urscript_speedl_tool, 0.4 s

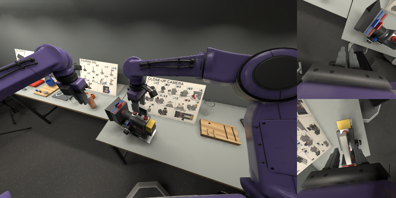R -47 391 337, 1 100 -1, -47 -1 -88, 45. L -317 351 335, 0 100 0, 99 0 -13, 12. Base. Camera 1537, 0 71 70, 100 0 0

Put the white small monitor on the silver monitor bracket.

speedl(in_tool([0.093, -0.018, -0.111, 0.00, 0.00, 0.00]), a=5) # right
rq_move(132) # right
speedl(in_tool([0.000, 0.000, 0.000, 0.00, 0.00, 0.00]), a=5) # left
rq_move(221) # left
set_base([0.000, 0.000, 0.000])
